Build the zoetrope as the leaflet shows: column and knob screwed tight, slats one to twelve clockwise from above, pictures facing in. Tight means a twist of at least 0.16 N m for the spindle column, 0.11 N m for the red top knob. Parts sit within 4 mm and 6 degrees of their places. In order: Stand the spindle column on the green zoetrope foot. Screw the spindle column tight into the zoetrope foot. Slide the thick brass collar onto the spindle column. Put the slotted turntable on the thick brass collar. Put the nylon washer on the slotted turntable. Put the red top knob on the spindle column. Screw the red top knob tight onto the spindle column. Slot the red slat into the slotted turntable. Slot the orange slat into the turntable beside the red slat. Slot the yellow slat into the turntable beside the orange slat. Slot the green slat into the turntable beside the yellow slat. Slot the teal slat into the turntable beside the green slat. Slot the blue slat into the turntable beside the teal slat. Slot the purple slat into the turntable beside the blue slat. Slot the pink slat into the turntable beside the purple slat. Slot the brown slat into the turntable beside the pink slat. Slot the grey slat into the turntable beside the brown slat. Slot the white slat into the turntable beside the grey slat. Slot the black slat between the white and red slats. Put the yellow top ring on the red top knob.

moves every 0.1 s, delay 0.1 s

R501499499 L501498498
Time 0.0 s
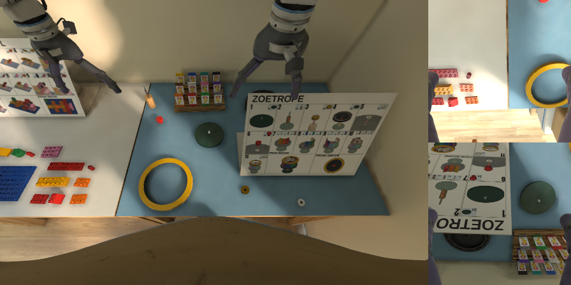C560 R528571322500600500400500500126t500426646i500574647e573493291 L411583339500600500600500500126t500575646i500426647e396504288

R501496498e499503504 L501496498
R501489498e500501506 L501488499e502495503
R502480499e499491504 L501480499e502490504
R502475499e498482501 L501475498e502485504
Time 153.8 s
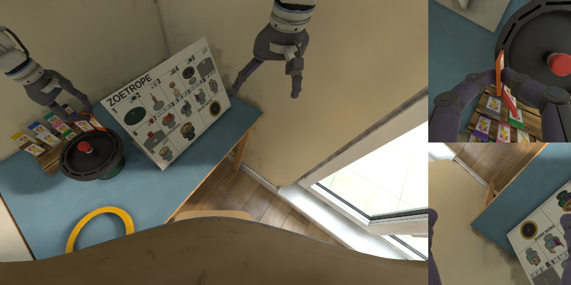C560 R528571322501600500400501500126t500426646i500574647e573496292 L402601330520598503482507402000t500507646i500492647e375516276

L501504499
L501504498
L501504498
L501503499
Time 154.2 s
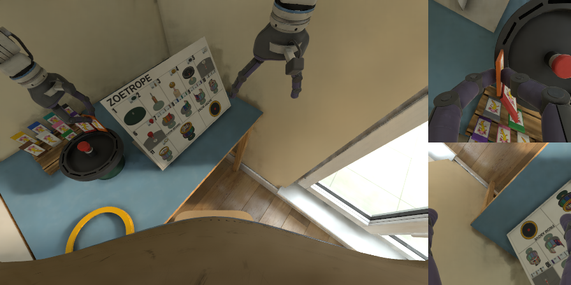C560 R528571322501600500400501500126t500426646i500574647e573496292 L402603330520598503482506402000t500507646i500492647e375517277

L502503499
L502502499
hold
hold
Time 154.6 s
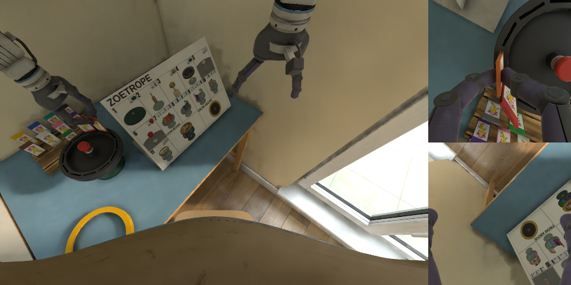C560 R528571322501600500400501500126t500426646i500574647e573496292 L402605330520598503482507402000t500507646i500492647e375518277

L497499499500494500500
L493499499500488500500
L490499499500484500500
L489498498501483500500
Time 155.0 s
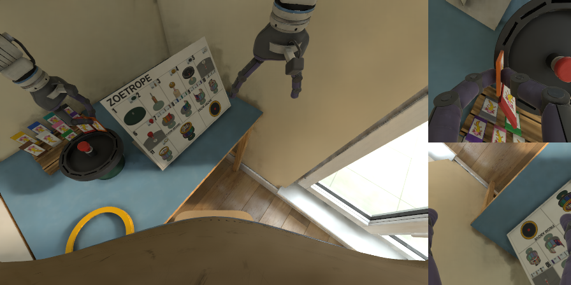C560 R528571322500600500400500500126t500426646i500574647e573496292 L400605330520598504490506401000t500507646i500492647e374519276

L489498497501483500500
L488498497500482500500
L488499496500481500500
L489499495500482501500t500492496i500514493
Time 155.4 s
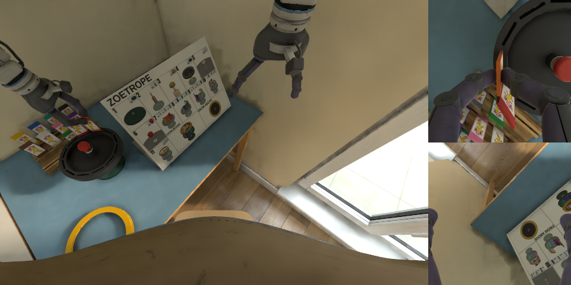C560 R528571322501600500400501500126t500426646i500574647e573496293 L395605330518598510515507401000t500507646i500492647e370521272

L490499495500484501500t500497499i500505498
L493499495500487500500t500501500i500499500
L497499496500493500500t500503500i500497500
Lt500505500i500496500
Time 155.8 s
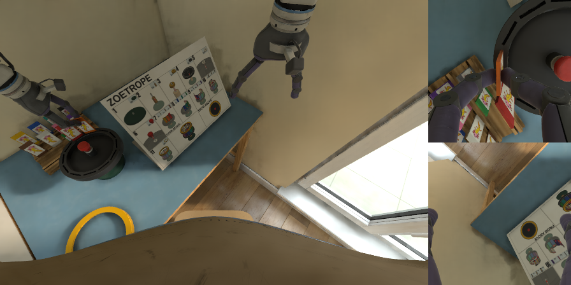C560 R528571322500600500400500500126t500426646i500574647e573496293 L390605328515598514538507408001t500508646i500491647e367522268

Lt500510500i500491499
L501498499500500500500t500507500i500493500
Li500496500
hold
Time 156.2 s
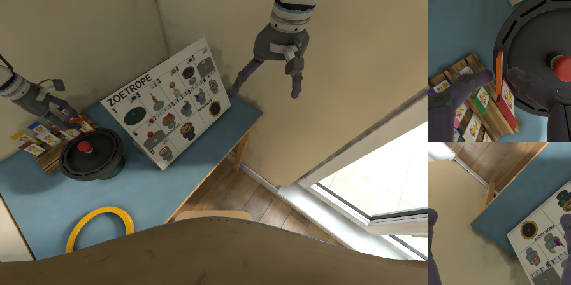C560 R528571322501600500400501500126t500426646i500574647e573496292 L390605328515598514540507408016t500517646i500484647e367522268

hold
hold
hold
L501498499
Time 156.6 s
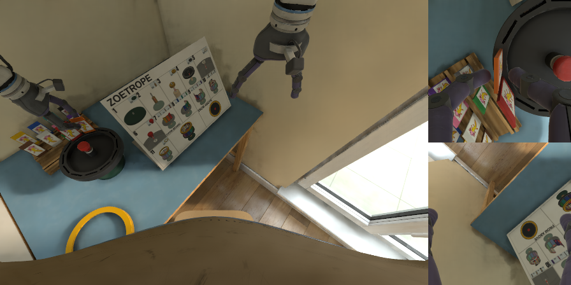C560 R528571322501600500400501500126t500426646i500574647e573496293 L390605328515598514540507408018t500518646i500483647e367522268

hold
L501495499
L501484499
L499473499500499500500
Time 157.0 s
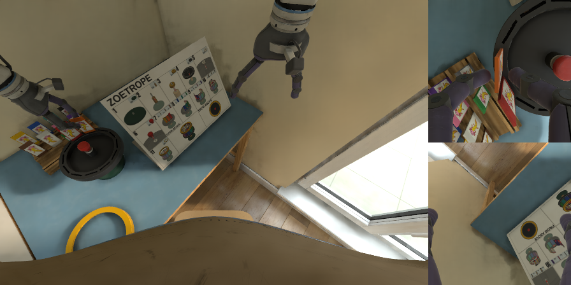C560 R528571322501600500400501500126t500426646i500574647e573496292 L390604328515598514540507408018t500518646i500483647e367522268

L492466499501498501500
L483468499501495501500
L468485498502492501500
L456504497503489502500
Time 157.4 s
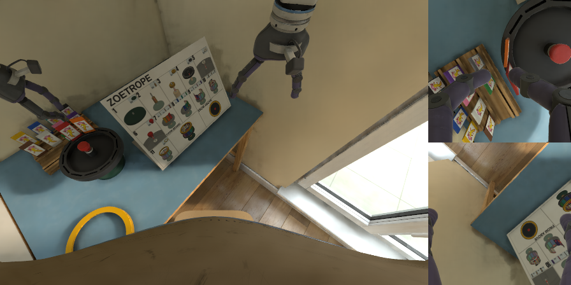C560 R528571322500600500400500500126t500426646i500574647e573496293 L384592328514598516544509411018t500518646i500483647e367518265

L448517497503487503500
L445523497503486504500e494512492
L445525497504486504500e495511493
L445525498504486504500e497513498
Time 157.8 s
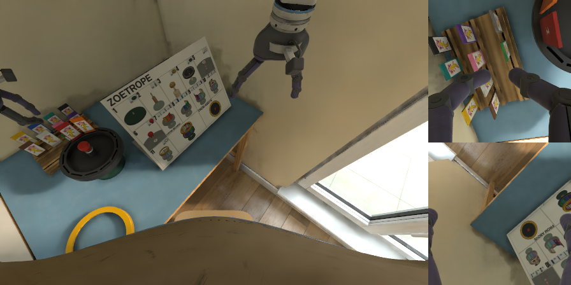C560 R528571322501600500400501500126t500426646i500574647e573496293 L362600328507597522560514421018t500518646i500483647e363523260

L445525498504486504500e499517503
L446524498504486505500
L448521498504487505500
L453518498503488504500
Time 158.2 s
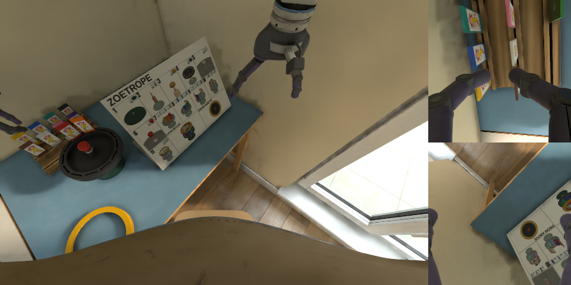C560 R529571322500600500400500500126t500426646i500574647e574496293 L338611327497596527574520435018t500518646i500483647e363529260

L466513498502491503500
L478509499502494503500
L490504499
hold
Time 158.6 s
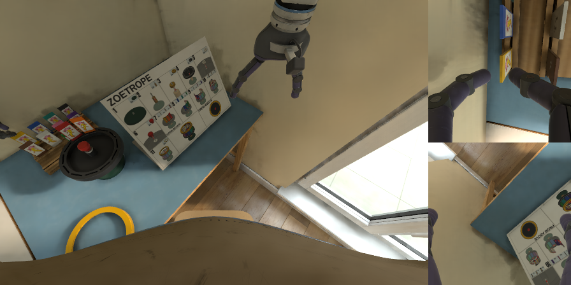C560 R529571322501600500400501500126t500426646i500574647e574496292 L324617327491595529580524445018t500518646i500483647e365533265

L501498499
hold
hold
hold
hold
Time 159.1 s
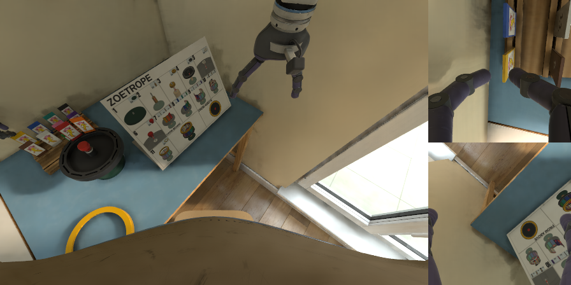C560 R529571322501600500400501500126t500426646i500574647e574496293 L324617327490595529580525445018t500518646i500483647e365534266

hold
L503498498
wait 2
L502499499
L502505499
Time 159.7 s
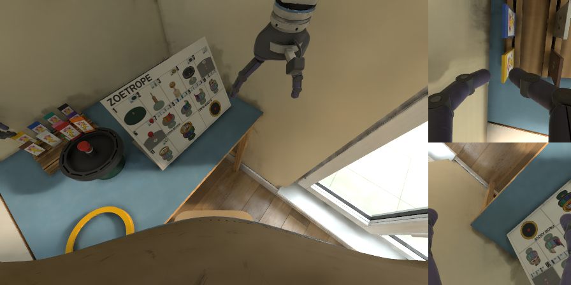C560 R529571322501600500400501500126t500426646i500574647e574496293 L324617327490595529580525445018t500518646i500483647e365534265

L502512500
L501513499
L502511498t500495500i500505500
L502508498
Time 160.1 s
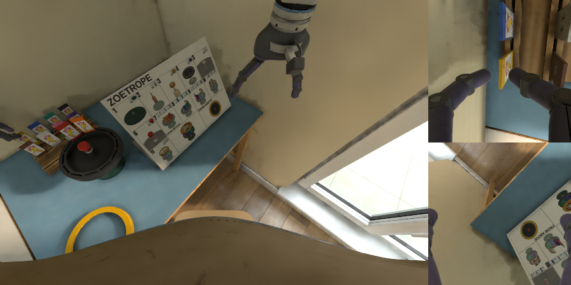C560 R529571322501600500400501500126t500426646i500574647e574496292 L324622328491595529580525445018t500518646i500483647e366536267

L502506499t500495500i500506500
L502503499t500495500i500506500
L502501499t500495500i500506500
Lt500495500i500506500
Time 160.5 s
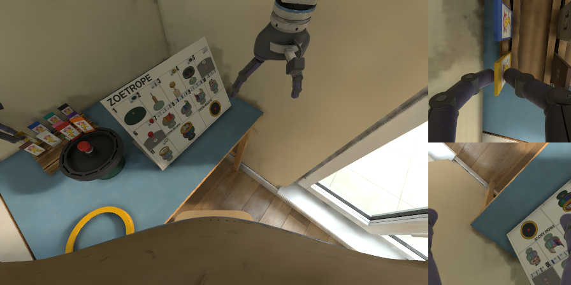C560 R529571322501600500400501500126t500426646i500574647e574496293 L324625328490595529580525445006t500511646i500489647e366539267

Lt500499500i500502499
Lt500496498i500509496
Lt500492496i500515492
L501497498t500489494i500519490
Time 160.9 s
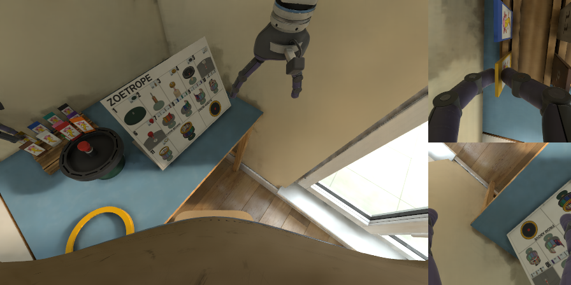C560 R529571322501600500400501500126t500426646i500574647e574496293 L324626328490595529580525445001t500509646i500491647e366539267

L502489498i500518491
L503478498t500489495
L504467498
L505460496
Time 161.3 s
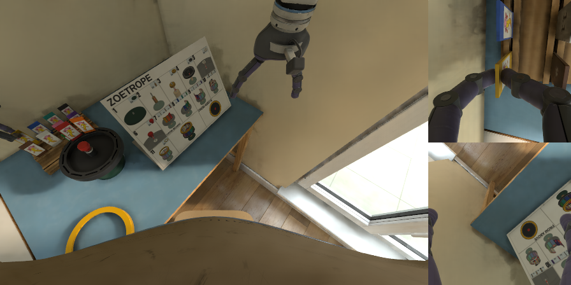C560 R529571322501600500400501500126t500426646i500574647e574496292 L325622328490595529580525445000t500508645i500493646e365536266

L506457495
L506459495
L506466495
L505475495
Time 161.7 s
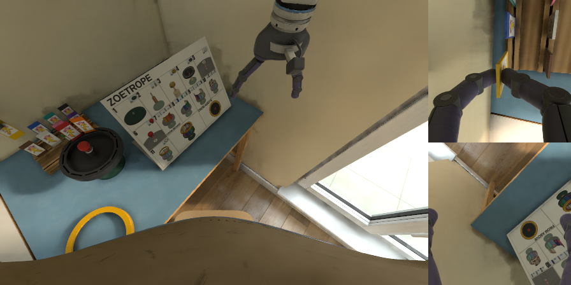C560 R529571322501600500400501500126t500426646i500574647e574496293 L326605327490595530580525445000t500508645i500493646e363529261

L504487497
L503494498
hold
hold
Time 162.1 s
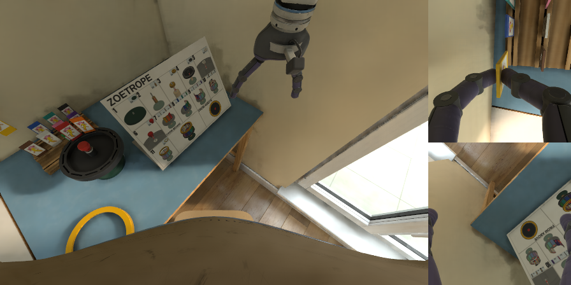C560 R529571322501600500400501500126t500426646i500574647e574496293 L327599326490595529580525445000t500508645i500493646e363526260

L512493499500504500500
L524488500499509500500
L537481501499515499500
L547477501498520498500
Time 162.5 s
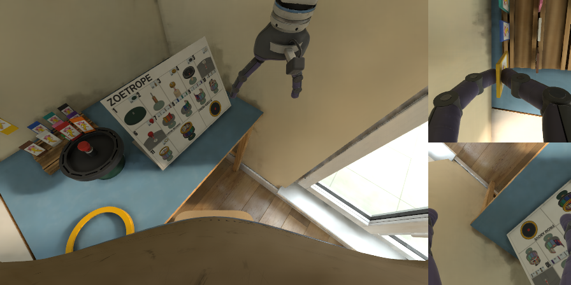C560 R529571322501600500400501500126t500426646i500574647e574496293 L332597326492595529576525440000t500508645i500493646e362526258

L555473502498523498500e502487499
L559471502498525498500e505481504
L560470502497525498500e508478507
L560471503497525499500e511475511
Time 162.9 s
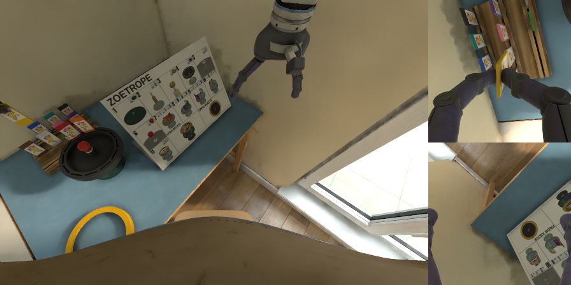C560 R529571322501600500400501500126t500426646i500574647e574496293 L353587327502596528554522419000t500508645i500493646e362521256

L558472503497524499500e514473514
L559472502497524498500e518470516
L558473502497524498500e520472517
L556477502497523499500e521477519
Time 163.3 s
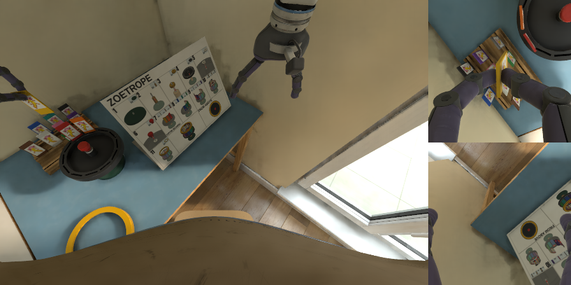C560 R528571322501600500400501500126t500426646i500574647e573496293 L377576329512597522523519404000t500508645i500493646e367510260

L551487502498521499500e519485519
L542503501498518499500e514495517
L529524500498512499500e506508515
L518541500499508499500
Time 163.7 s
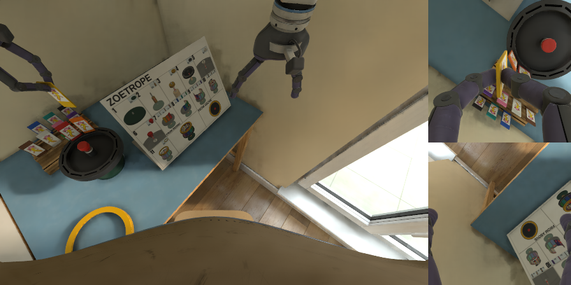C560 R528571322501600500400501500126t500426646i500574647e573496292 L397571330517597514493515401000t500508645i500493646e374503267

L507550499
L502550499
L501539500
L501526499
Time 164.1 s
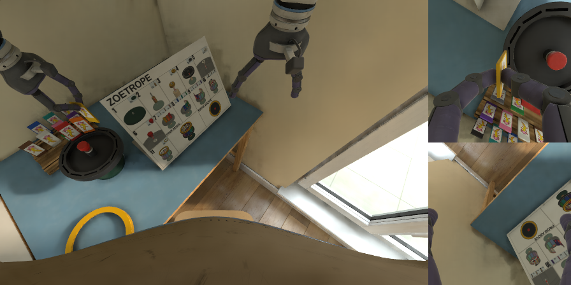C560 R528571322501600500400501500126t500426646i500574647e573496292 L402591330519598511486514402000t500508645i500493646e372512271

L501513499
hold
hold
hold
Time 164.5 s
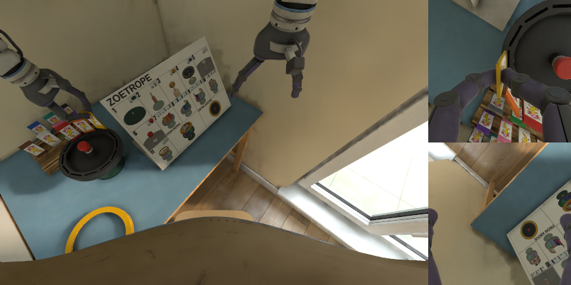C560 R528571322500600500400500500126t500426646i500574647e573496292 L402598330519597512486514402000t500508645i500493646e372516272

hold
hold
hold
L500499499
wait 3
L501498498
L501498497498501500500
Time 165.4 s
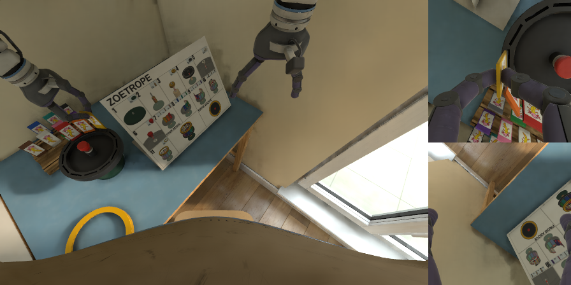C560 R528571322501600500400501500126t500426646i500574647e573496292 L402598330519597512486515402000t500508645i500493646e372516272

L500500497
L501502498
L501503498
L501504498e501507504
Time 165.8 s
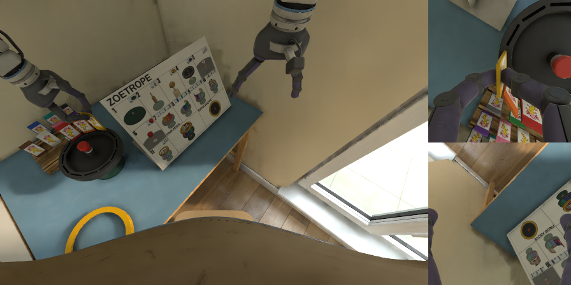C560 R528571322501600500400501500126t500426646i500574647e573496292 L402599330519598510486513402000t500508645i500493646e372516272

L500504498e500507503
L500504499500500500500e501506504
L501503500
L501504499
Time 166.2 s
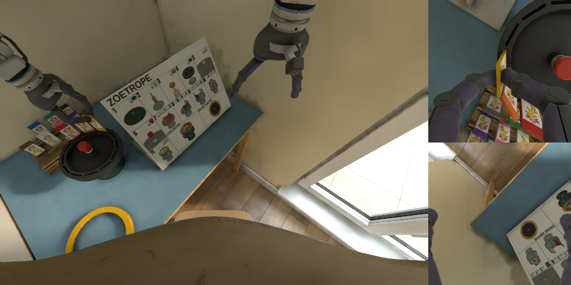C560 R528571322501600500400501500126t500426646i500574647e573496292 L401602330519598510486512402000t500508645i500493646e372518273

L501503498
L501504498
hold
L501500499
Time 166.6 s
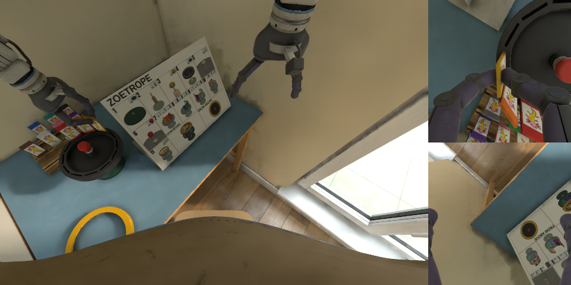C560 R528571322501600500400501500126t500426646i500574647e573496293 L401604330520598510486513402000t500508645i500493646e371520273

L501499499
hold
hold
L497498499500495500500
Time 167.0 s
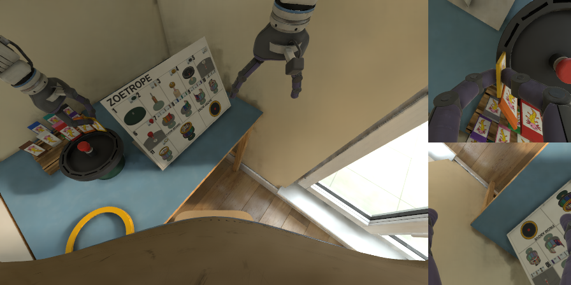C560 R528571322501600500400501500126t500426646i500574647e573496292 L401605330519598510486513402000t500508645i500493646e371520273

L493498499500489500500
L491498499500485500500
L491499498500484500500
L490499497500483500500
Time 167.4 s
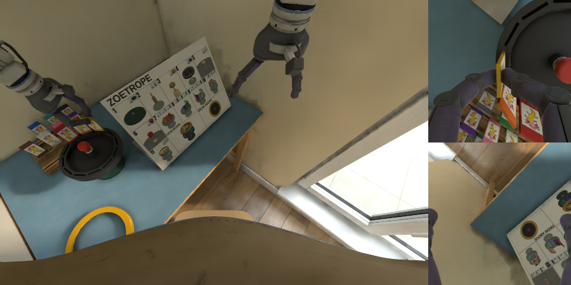C560 R528571322501600500400501500126t500426646i500574647e573496293 L398605330518598512501512401000t500508645i500493646e370521272

L490498497500482500500
L490498497500483501500
L490498496500483501500t500492496i500513494
L491498496500485500500t500497499i500505498
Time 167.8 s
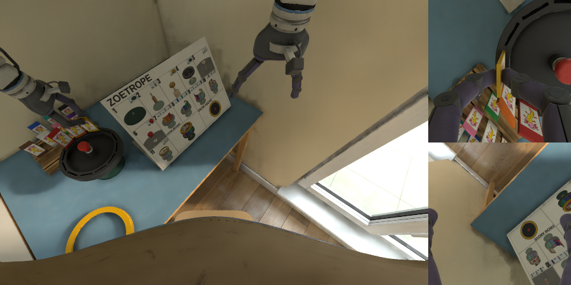C560 R528571322501600500400501500126t500426646i500574647e573496293 L393605329514598516526512404000t500508645i500493646e368522269

L493499496500488500500t500501500i500499500
L497499497500493500500t500503500i500497500
Lt500505500i500495500
L501498499t500509500i500491500
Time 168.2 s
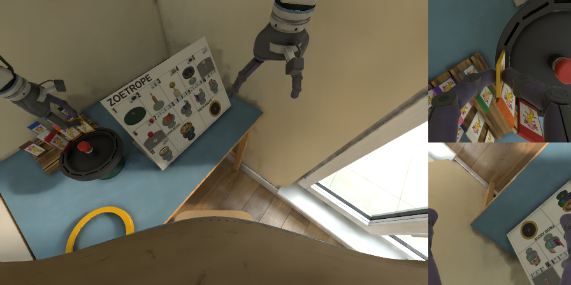C560 R528571322501600500400501500126t500426646i500574647e573496293 L391605328512598518540512409004t500510646i500490647e366523266

Lt500506500i500493500
Li500496500
hold
hold
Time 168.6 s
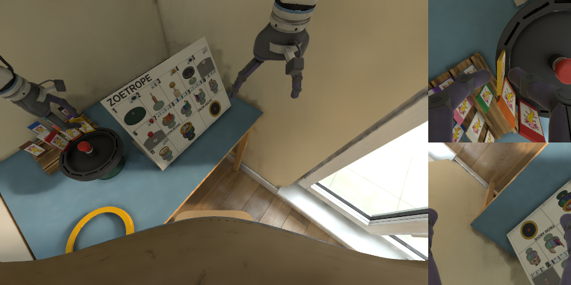C560 R528571322501600500400501500126t500426646i500574647e573496293 L391605328512598518540512409017t500517646i500483647e366523266

hold
L501487498
L499476498500499500500
L491476499500494498500e499491495
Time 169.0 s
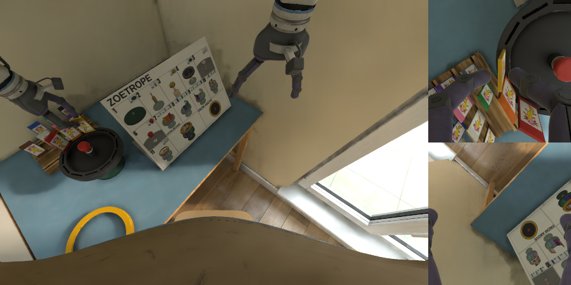C560 R528571322501600500400501500126t500426646i500574647e573496292 L390601328512598518540512409017t500517646i500483647e366523266

L480483501500487495500e497495492
L465490501501479492500
L455496501502473490500
L457509501503474491500
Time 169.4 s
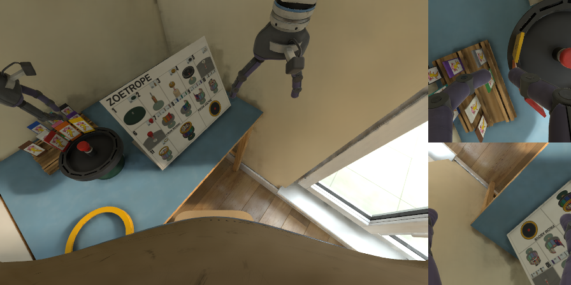C560 R528571322501600500400501500126t500426646i500574647e573496292 L379595329516596522560508421017t500517646i500483647e364521261

L466523502503478493500
L479537502502486497500
L490544500502494499500
L497540499501498500500
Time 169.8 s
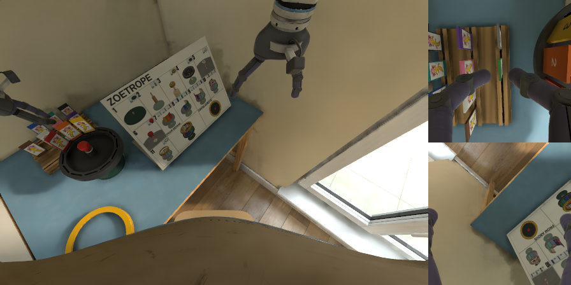C560 R529571322501600500400501500126t500426646i500574647e574496293 L367607330518594529580504440017t500517646i500483647e361527257

L500529498
L502514498
hold
hold
